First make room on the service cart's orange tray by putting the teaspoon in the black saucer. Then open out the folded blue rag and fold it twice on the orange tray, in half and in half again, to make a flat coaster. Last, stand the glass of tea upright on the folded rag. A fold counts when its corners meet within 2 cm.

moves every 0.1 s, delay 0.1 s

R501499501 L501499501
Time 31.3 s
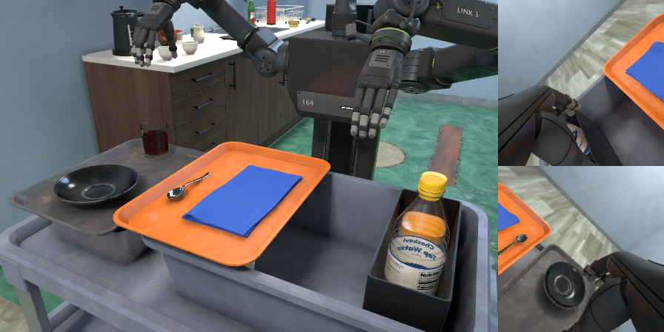C526 R450543476500600500453500412081t513490603i518589604m503589605r489590602l476588586e459509572 L550557407500600500547500588080t513510603i518411604m503410605r489410602l476412586e634531441

R501496501 L501497501
R501490501e500491499 L501490501e499491500
R501480501e500482499 L500480501e499482500
R501472501e500474498 L500471501e498474500
R501467501e501471498 L501467501e498471500
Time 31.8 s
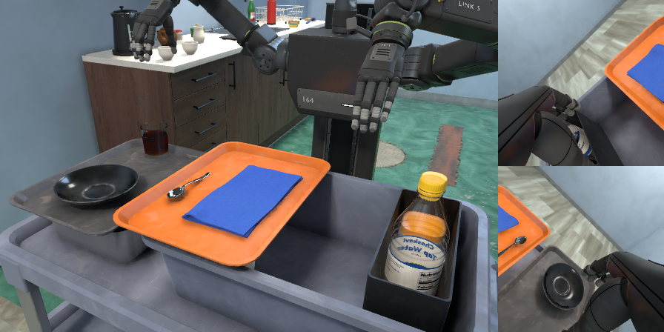C526 R450538476500600500453500412081t513490603i518589604m503589605r489590602l476588586e459505572 L550552407500600500547500588080t513510603i518411604m503410605r489410602l476412586e633526441

R501469501e501471498 L501469501e499472500
R501473501e500472499 L501473501e499473499
R501480501e498476499 L501480501e500477499
Re498484499
hold
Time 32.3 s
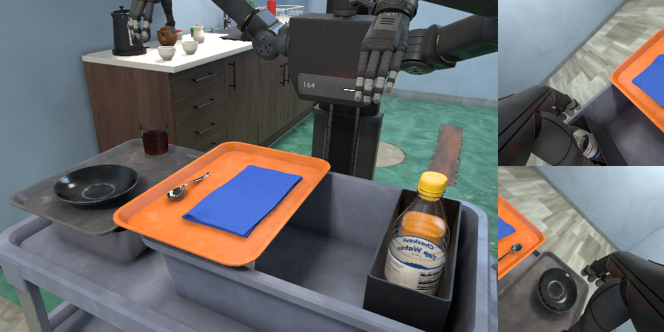C526 R450528476500600500453500412081t513490603i518589604m503589605r489590602l476588586e459495572 L550542407500600500547500588080t513510603i518411604m503410605r489410602l476412586e634516441

hold
hold
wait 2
Ri499500500m500490501r500495501l500499500
Ri497500500m500464490r500472498l501485506
Ri496500500m501451469r501448478l504459500
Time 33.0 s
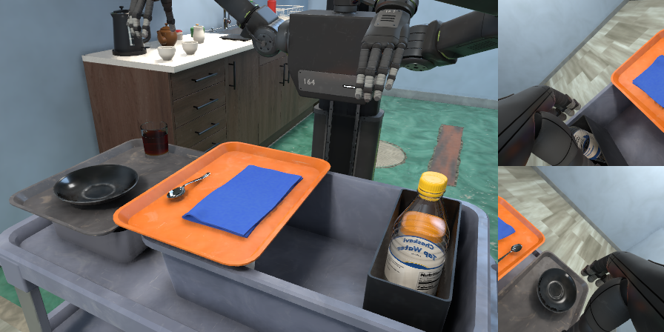C526 R450528476500600500453500412081t513490603i518589604m503587606r489589602l476587586e459494572 L550542407500600500547500588080t513510603i518411604m503410605r489410602l476412586e634516441

Ri496500500m502464462r502455460l506448478
Rm501485472r500477459l504465462
Rr501495476l502488468
Rm500499494l500501485
Rl500500495
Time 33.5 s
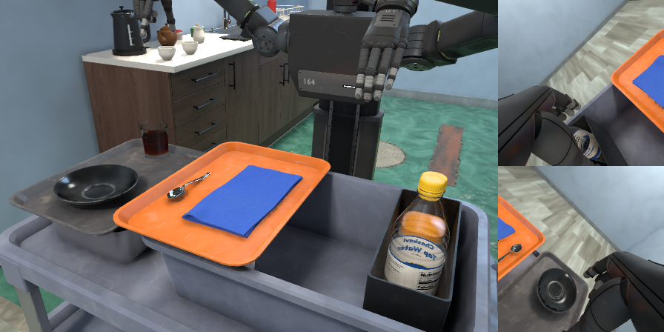C526 R450528476500600500453500412061t513489603i513589604m505537566r491534559l482532556e459494572 L550542407500600500547500588080t513510603i518411604m503410605r489410602l476412586e634516441

R500499501r500500499l500500498
R495498505499501500500r500500499
R486497511498502500500l500500499
R473497521497503500500e497511519
R461498531495504500500e495518528
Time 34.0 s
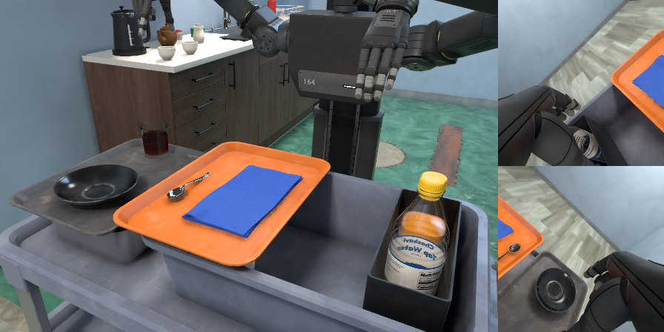C526 R449528477500600499452499412061t513489603i513589604m505537563r492534556l482533551e459495573 L550542407500600500547500588080t513510603i518411604m503410605r489410602l476412586e634516441

R451501540494505499500e494525535
R445508547493504498500e491536539
R442518550492503497500e488547539
R444531547492500496500e486558536
R451545537492496495500e483567526
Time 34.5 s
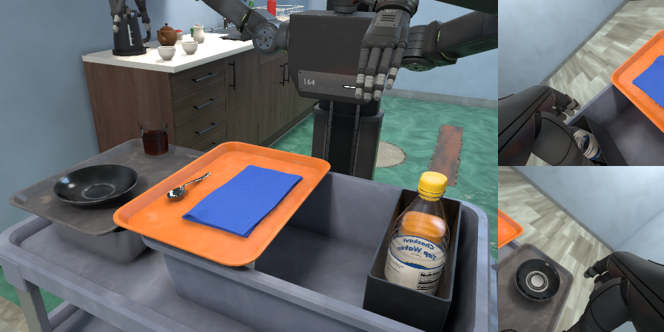C526 R427530493503599489447492416061t513489603i513589604m505537563r492534556l482533551e454511590 L550542407500600500547500588080t513510603i518411604m503410605r489410602l476412586e634516441

R462558521493491495500e481573513
R477566500493485496500e478576496
R494569475494479498500e478574479
R513565450495472500500e477569460 Le500500500
R531557430496467505500e477561441
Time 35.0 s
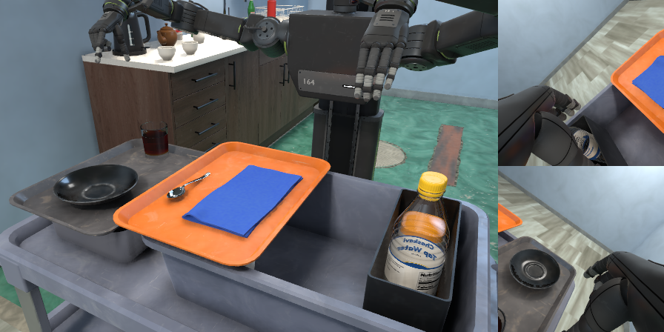C526 R415553496512597480461486409061t513489603i513589604m505537563r492534556l482533551e446541589 L549542407500600500547500588080t513510603i518411604m503410605r489410602l476412586e634516441

R547542415496463509500e480546428
R560527407497460515500e484527419
R569512407497459520500e490512417
R573500413498460524500e495495416
R572491423498462526500e501485422
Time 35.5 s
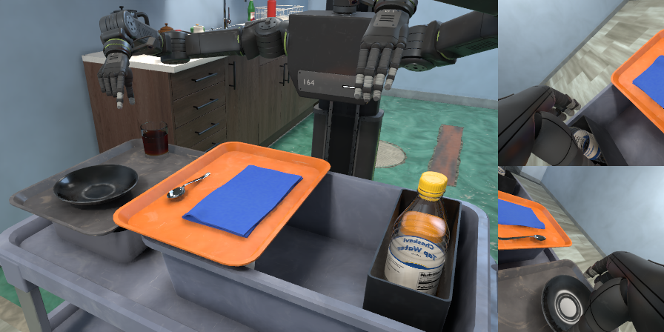C526 R434568463507598482514481403061t513489603i513589604m505537563r492534556l482533551e441552559 L549542407501600500547500588080t513510603i518411604m503410605r489410602l476412586e634516441

R566487435498466527500e505476430
R558484447498470527500e508471440
R548485459498475525500e510471452 Le499502499
R538486470499481521500e510474463
R527489480499486516500e509478472
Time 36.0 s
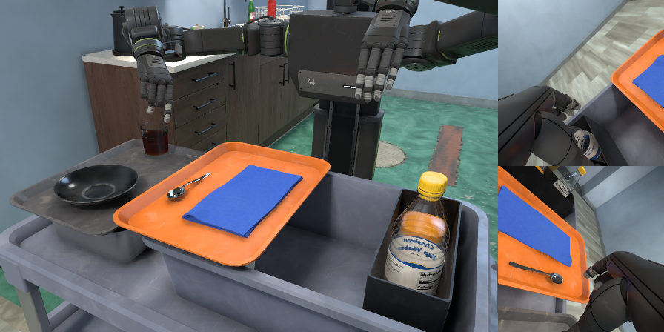C526 R457564439481596478559493419061t513489603i513589604m505537563r492534556l482533551e444542536 L550542407500600500547500588080t513510603i518411604m503410605r489410602l476412586e634516441

R517492488499492510500
hold
L500499501
hold
hold
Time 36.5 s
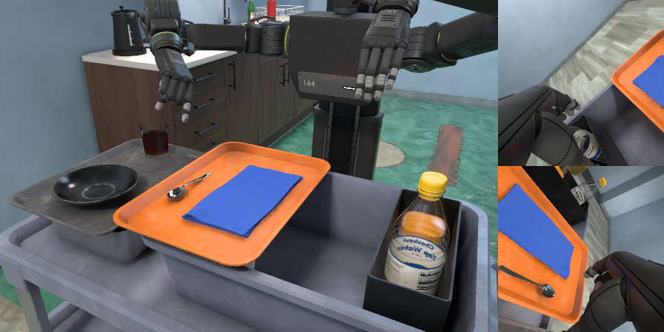C526 R462561435472593475566500425061t513489603i513589604m505537563r492534556l482533551e445539532 L550542407500600500547500588080t513510603i518411604m503410605r489410602l476412586e634517441

hold
hold
hold
R501499502
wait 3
R503507497501497500500t500504501i500492501
R505514492502495499500t500509501i500486501
R506522487503492498500t500512501i500485501
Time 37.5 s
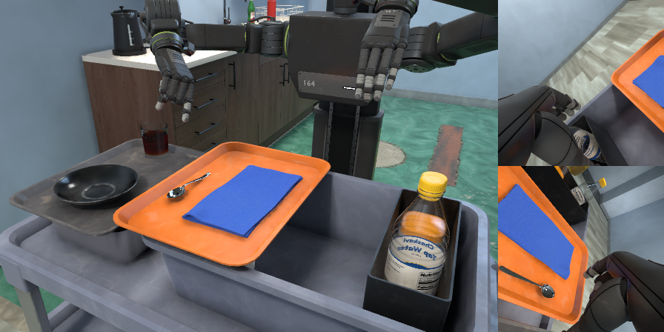C526 R463562435473593475567500426055t513492604i513583605m505537563r492534556l482533551e445539531 L550542407500600500547500588080t513510603i518411604m503410605r489410602l476412586e634517441

R507525484503491497500t500513500i500487500
R508527483503491497500t500512500i500487500
R508528484503491497500t500512500i500488500
R508528484503491497500t500512500i500488500
R507528485503491497500t500510500i500495500
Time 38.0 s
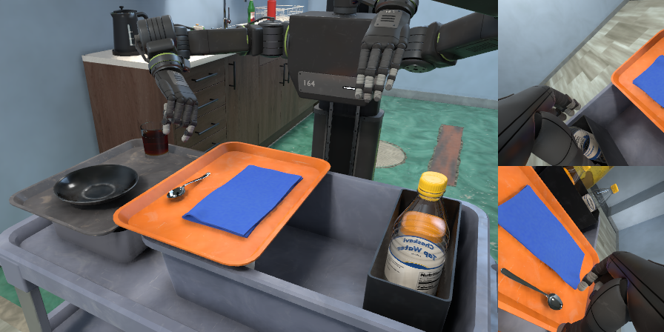C526 R466573428479595477576501435025t513511605i513562605m505537563r492534556l482533551e449545523 L550542407500600500547500588080t513510603i518411604m503410605r489410602l476412586e634517441

R506527487503491498500t500509500i500496500
R505525489502492498500t500502499i500494499l501500499
R504523492502492499500t501514496i502481494m500500498r500500498l501500498
R504522495502492499500t500503500i500499500m501500500r500501500l501500500
R503521496502493499500t500510498i501494498m500500499r500500499l500500499
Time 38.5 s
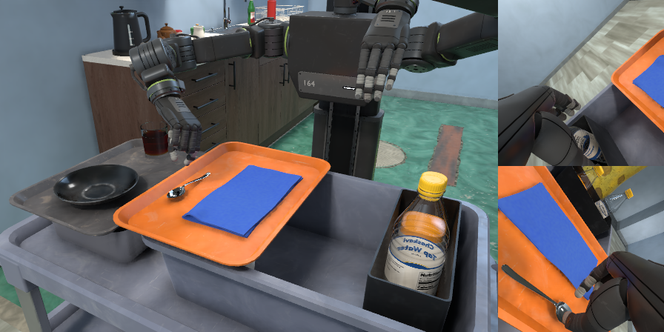C526 R468584423485596478583501444003t513526603i514546602m505537562r492534555l482533549e453550516 L550542407500600500547500588080t513510603i518411604m503410605r489410602l476412586e634517441

R502518497501494499500t499496502i498509503m500500501r500500501l500500501e508505489
R502513498501495499500i499507502e507503492
hold
hold
hold
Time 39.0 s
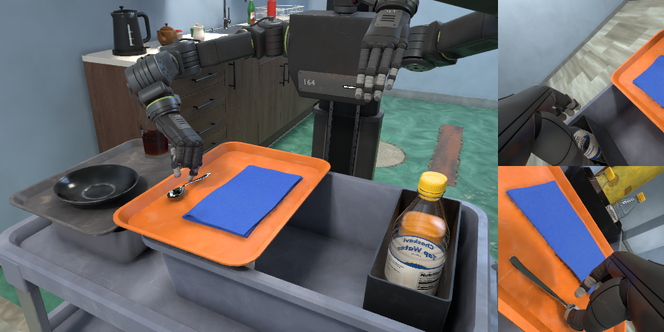C526 R468589422488597479587500451010t512523605i513555605m505537562r492534556l482533550e455551514 L550542407500600500547500588080t513510603i518411604m503410605r489410602l476412586e634516441

hold
R500500501
R500502501
R500504501500501500500
R501505501
R501506501
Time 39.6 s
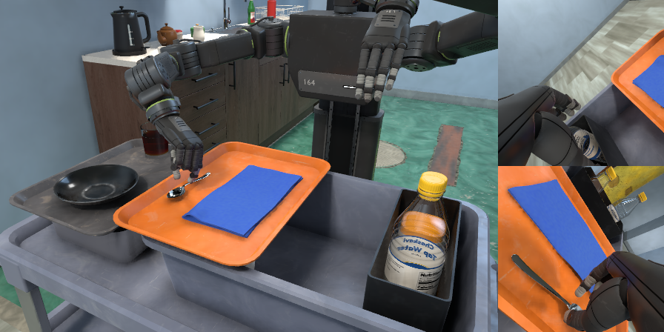C526 R468590421488597479587500450010t512523605i513555606m505537563r492534556l482533550e455552514 L550542407500600500547500588080t513510603i518411604m503410605r489410602l476412586e634516441

R501506501
R501507501
R500507501
R500507501
R500506501
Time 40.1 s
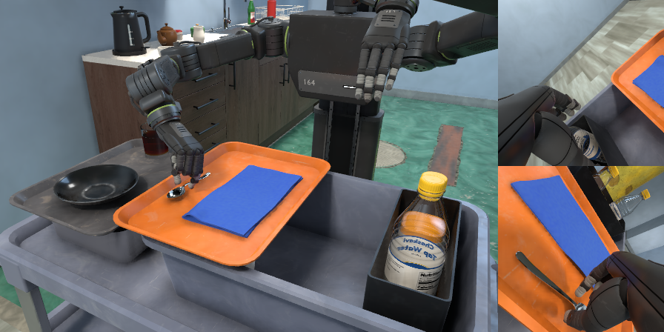C526 R468594421488597479587500450010t512523605i513555606m505537563r492534556l482533550e456553514 L550542407500600500547500588080t513510603i518411604m503410605r489410602l476412586e634516441

R501506501
R501506501
R501507501
R500507501
R500499501
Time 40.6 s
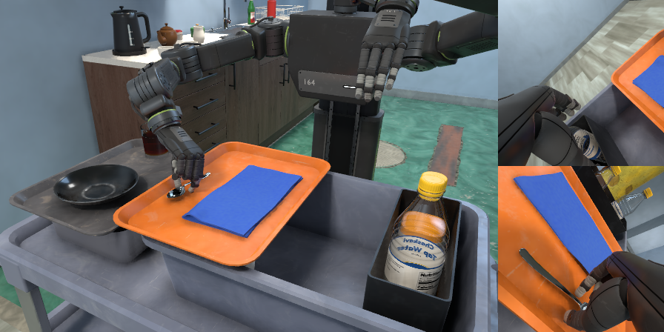C526 R469595421488597479587500450010t512523605i513555605m505537563r492534556l482533550e456554514 L550542407500600500547500588080t513510603i518411604m503410605r489410602l476412586e634516441

R500499501i500501500
hold
Rt501500500
hold
Ri500501500
Rt500504500i500497500
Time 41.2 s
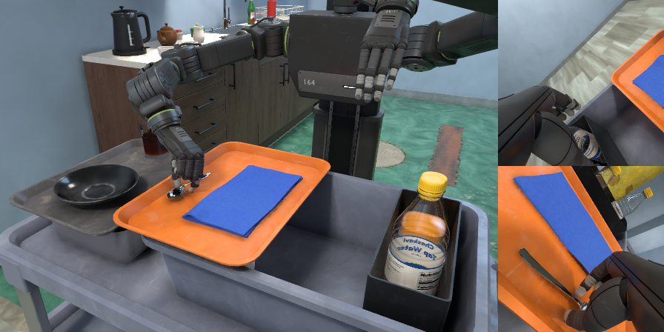C526 R469595421488597479587500450011t513523605i513555605m505537563r492534556l482533550e456554514 L550542407500600500547500588080t513510603i518411604m503410605r489410602l476412586e634516441

Rt500506500i500495500
hold
Rt500506500i501495500
Rt500505500i501495500
Rt500505500i501495500
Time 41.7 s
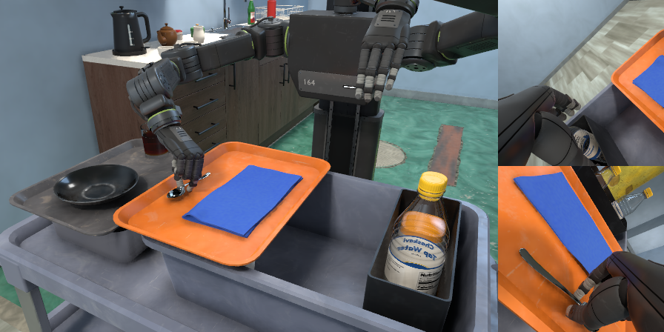C526 R469595421488597479587500450000t513531605i513549606m505537562r492534556l482533550e456554514 L550542407500600500547500588080t513510603i518411604m503410605r489410602l476412586e634516441

Rt500506500i500494500
Ri500494500
Rt501505498i501495498l500500499
Rt501509496i502491496m500500498r500500498l500500498
Rm500500497
